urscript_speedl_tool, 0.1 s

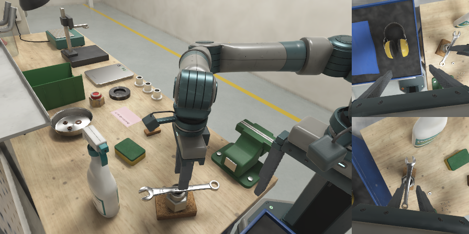R 53 472 366, 0 100 0, -17 0 99, 40. L 232 345 199, 0 100 0, -64 0 76, 128. Camera 597, 5 61 79, 100 -8 0

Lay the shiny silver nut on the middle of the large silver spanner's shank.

speedl(in_tool([-0.098, 0.189, 0.080, 0.03, 0.00, 0.12]), a=5) # right
rq_move(175) # right
speedl(in_tool([0.000, 0.000, 0.000, 0.00, 0.00, 0.00]), a=5) # left
rq_move(0) # left
